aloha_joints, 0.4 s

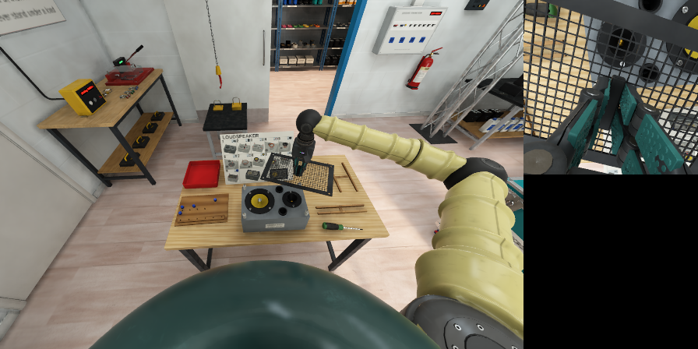R joints 76 54 103 118 -96 -96 -95, 647 -218 285, 0 -1 -100, 39 92 -1, 14. Torso joints 817. Base. Head -5 48. Camera 129 -8 843, 67 -6 -74, -9 -100 0
[1.332, 0.946, 1.804, 2.061, -1.680, -1.682, -1.652, 0.12, 0.817, 0.000, 0.000, 0.000, -0.087, 0.838]

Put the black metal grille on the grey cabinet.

[1.273, 0.834, 1.737, 2.120, -1.766, -1.640, -1.740, 0.00, 0.819, 0.000, 0.000, 0.000, -0.086, 0.838]
